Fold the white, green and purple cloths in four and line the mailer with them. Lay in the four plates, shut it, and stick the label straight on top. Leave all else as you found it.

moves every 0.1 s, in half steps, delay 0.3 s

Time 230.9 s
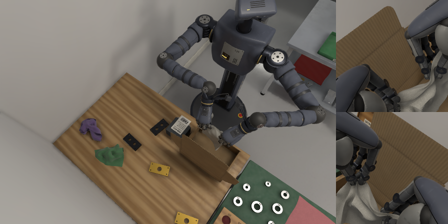C564 R543783364519597487466494406000t517536625i526549625m504550626r488547621l473549609e482749447 L561782349482598511583509555000t514459625i520446626m504448625r488453621l472451609e668753372

L497500500
hold
hold
hold
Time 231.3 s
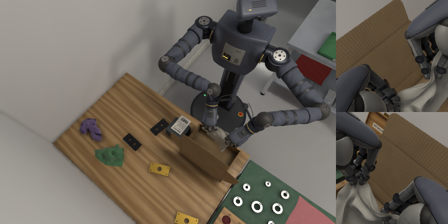C564 R546783363519597487469494405000t517536625i526549625m504550626r488547621l473549609e483749445 L564782348482598511582509557000t514459625i520446626m504448625r488453621l472451609e670754373

hold
hold
R504500508 L504500508
R511502517499498502500 L511502517499498502500
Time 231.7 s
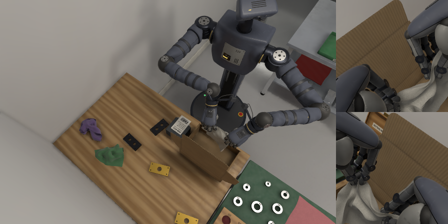C564 R546783363519597487469494405000t517536625i526549625m504550626r488547621l473549609e483749445 L564782348482598511582509556000t514459625i520446626m504448625r488453621l472451609e670754373

R521504531496498502500 L523504532497498503500
R530508541495498503500 L532508543495498503500
R534514544496496505500 L534514547495498503500
R532518543496496505500 L534520544495496503500
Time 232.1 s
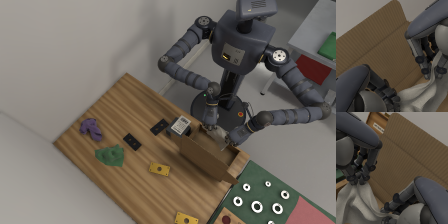C564 R548783367519597486469492405000t517536625i526549625m504550626r488547621l473549609e483749445 L566783351481598509581511557000t514459625i520446626m504448625r488453621l472451609e674753375

R529522537 L530524541
R526524535496498502500e504510498 L527526539497498503500
R523526532495498503500e504510498 L524526533497500503500
R520528530e504514498 L520528530497500503500
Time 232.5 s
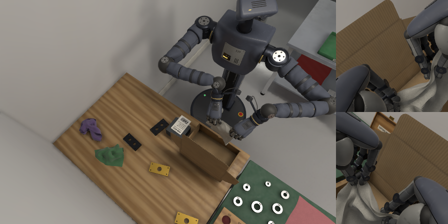C564 R555787375516597484471489405000t517536625i526549625m504550626r488547621l473549609e483752445 L574787361478597505580515558000t514459625i520446626m504448625r488453621l472451609e683752382

R518534528497498503500e508516496 L518534525496500502500
R516540524497500503500 L516538521496500502500
R514544520497500503500 L514544520497500503500
R511548517497500503500 L514548520497500503500
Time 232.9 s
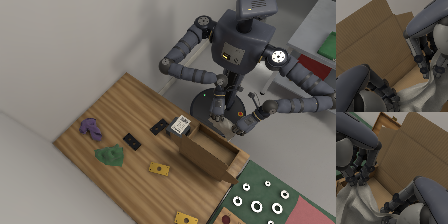C564 R560793382514597481473485405000t517536625i526549625m504550626r488547621l473549609e484755445 L578793367476597502579518558000t514459625i520446626m504448625r488453621l472451609e690750387

R511554515497500503500 L511552517497500503500
R510554513 L508550512
R506542508497500500500e506522502 L506540508497500500500
R503526503 L502526504
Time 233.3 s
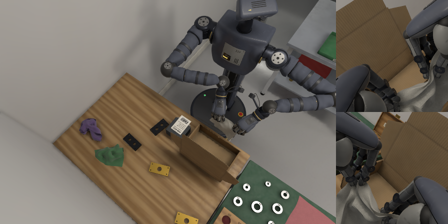C564 R563804385512597479473482405000t516536625i526549625m504550626r488547621l473549609e486762444 L581803371474596500579521558000t514459625i520446626m504448625r488453621l472451609e693750391

L502512501
R500502503
hold
hold
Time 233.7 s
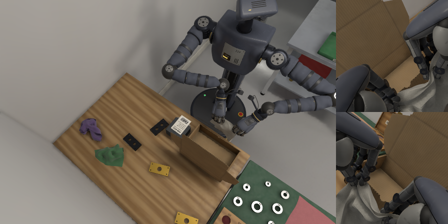C564 R564810386512597477473481406000t516536625i526549625m504550626r488546621l473549609e487765445 L582810372474596499579522557000t514459625i520446626m504448625r488453621l472451609e693752391

hold
hold
L498500499
hold
